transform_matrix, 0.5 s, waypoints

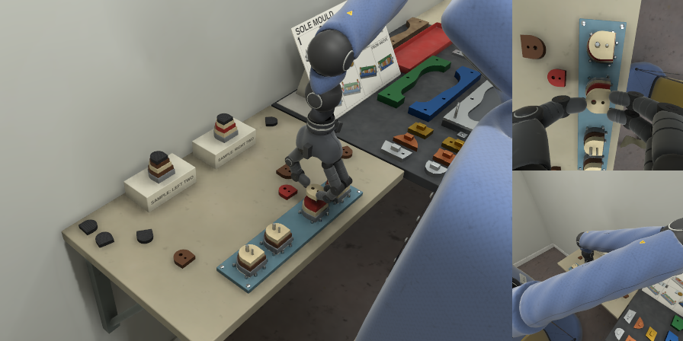R 503 -151 83, 0 -1 -100, -100 -6 0, 32, tips 0 -28 159, 15 26 160, -15 26 160. Base. Camera -119 675 967, 55 -55 -63, -71 -71 1
matrix: 0.062 -0.998 -0.004 0.503 -0.998 -0.062 -0.006 -0.151 0.006 0.004 -1.000 0.083; gripper: 0.032; thumb: 0.000 -0.028 0.159; index: 0.015 0.026 0.160; middle: -0.015 0.026 0.160
base: 0.000 0.000 0.000

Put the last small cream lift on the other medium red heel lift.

matrix: 0.066 -0.998 -0.007 0.502 -0.998 -0.066 -0.002 -0.150 0.001 0.007 -1.000 0.081; gripper: 0.017; thumb: 0.000 -0.021 0.156; index: 0.015 0.020 0.158; middle: -0.015 0.020 0.158
